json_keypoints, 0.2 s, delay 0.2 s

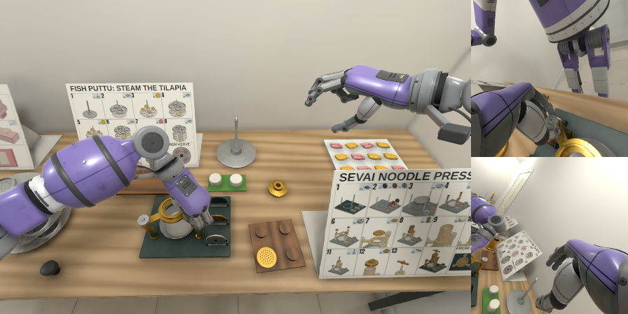R 449 -183 362, 32 38 -87, 56 66 50, 60, tips 15 10 124, 24 85 125, 7 85 125, -10 40 66. L 338 103 122, 0 -1 -100, 60 80 0, 18, tips 20 -30 124, 24 -64 125, 5 -62 124, -10 -43 56. Base. Head 0 48. Camera 98 0 621, 67 0 -74, 0 -100 0
{"right": {"points": [410.6, -228.9, 466.0, 426.9, -209.2, 342.1, 471.7, -156.5, 382.2], "thumb": [15.1, 9.7, 124.4], "index": [23.9, 84.6, 125.5], "middle": [6.5, 84.6, 125.4], "ring": [-10.0, 40.0, 66.0]}, "left": {"points": [337.5, 103.4, 241.7, 349.1, 117.9, 121.6, 326.1, 87.4, 121.8], "thumb": [20.2, -30.1, 123.6], "index": [23.6, -64.4, 124.9], "middle": [5.3, -62.4, 124.4], "ring": [-10.0, -42.8, 55.8]}, "base": [0.0, 0.0, 0.000], "head": [-0.001, 0.838]}

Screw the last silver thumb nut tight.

{"right": {"points": [410.4, -229.1, 466.0, 426.9, -209.2, 342.3, 471.4, -156.8, 382.1], "index": [23.9, 84.8, 125.5], "ring": [-10.0, 40.3, 65.7]}, "left": {"points": [337.2, 102.7, 241.6, 350.9, 119.6, 121.5, 324.1, 84.5, 121.6], "thumb": [20.4, -27.1, 123.7], "index": [23.3, -68.1, 125.0], "middle": [4.5, -65.8, 124.4], "ring": [-9.9, -42.4, 56.0]}, "head": [-0.001, 0.837]}
